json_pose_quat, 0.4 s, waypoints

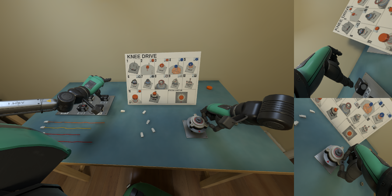R 450 -109 67, -1 -1 -100, 81 59 -1, 7, tips 17 30 106, 18 60 107, 6 43 71, -10 41 63, -22 39 57. L 460 435 132, 63 32 -70, -77 24 -59, 69, tips 15 12 123, 15 -101 125, 7 -43 75, -10 -40 66, -21 -39 60. Base. Head 22 36. Camera 136 32 452, 67 30 -68, 37 -93 -5
{"right": {"position": [0.450, -0.109, 0.067], "rotation": [0.002, -0.451, -0.892, 0.006], "gripper": 0.007, "thumb": [0.017, 0.030, 0.106], "index": [0.018, 0.060, 0.107], "middle": [0.006, 0.043, 0.071], "ring": [-0.010, 0.041, 0.063], "little": [-0.022, 0.039, 0.057]}, "left": {"position": [0.460, 0.435, 0.132], "rotation": [0.373, -0.611, 0.692, -0.095], "gripper": 0.069, "thumb": [0.015, 0.012, 0.123], "index": [0.015, -0.101, 0.125], "middle": [0.007, -0.043, 0.075], "ring": [-0.010, -0.040, 0.066], "little": [-0.021, -0.039, 0.060]}, "base": [0.000, 0.000, 0.000], "head": [0.384, 0.627]}

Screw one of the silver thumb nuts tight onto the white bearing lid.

{"right": {"position": [0.448, -0.109, 0.067], "rotation": [0.003, -0.704, -0.710, 0.004], "gripper": 0.000, "thumb": [0.021, 0.055, 0.093], "index": [0.023, 0.041, 0.096], "middle": [0.006, 0.044, 0.068], "ring": [-0.010, 0.041, 0.060], "little": [-0.021, 0.040, 0.055]}, "left": {"position": [0.459, 0.436, 0.132], "gripper": 0.070, "index": [0.015, -0.105, 0.124]}}
